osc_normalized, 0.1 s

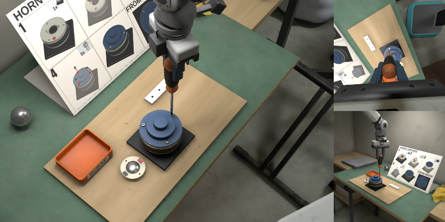R 516 217 254, 0 0 -100, -100 -5 0, 29. Camera 0 494 1014, 48 -24 -84, -45 -89 1

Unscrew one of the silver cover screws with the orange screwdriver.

[-0.002, -0.001, -0.011, 0.003, -0.001, -0.007, 0.99]
